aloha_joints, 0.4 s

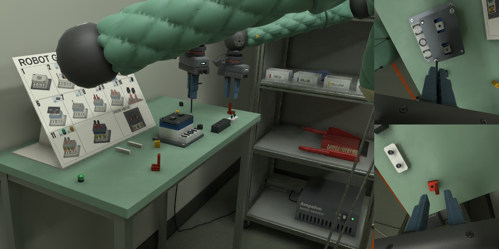R joints 80 35 -101 97 -101 73 -38, 776 -111 875, 0 0 -100, 98 21 0, 26. L joints 57 47 -70 118 67 -95 146, 657 177 937, 0 0 -100, 99 -16 0, 3. Torso joints 776. Base. Camera -242 906 1224, 74 -59 -32, -61 -79 4
[0.987, 0.823, -1.217, 2.051, 1.174, -1.658, 2.548, 0.03, 1.391, 0.617, -1.771, 1.693, -1.767, 1.282, -0.664, 0.24, 0.776, 0.000, 0.000, 0.000]

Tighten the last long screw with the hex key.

[0.978, 0.821, -1.222, 2.044, 1.163, -1.649, 2.544, 0.00, 1.391, 0.616, -1.771, 1.692, -1.766, 1.282, -0.665, 0.24, 0.776, 0.000, 0.000, 0.000]
